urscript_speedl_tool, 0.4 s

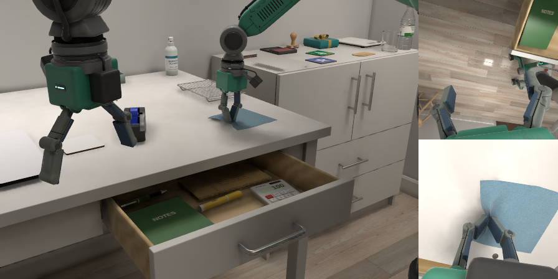R 57 392 1166, -3 100 -2, 79 4 61, 3. L -153 237 522, 0 100 0, 53 0 85, 116. Base. Camera 524, 0 37 93, 100 0 0

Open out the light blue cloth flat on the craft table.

speedl(in_tool([0.001, 0.053, -0.073, 0.63, 0.00, 0.00]), a=5) # right
rq_move(255) # right
speedl(in_tool([0.000, 0.001, 0.000, 0.00, 0.00, 0.00]), a=5) # left
rq_move(0) # left
set_base([0.000, 0.000, 0.000])
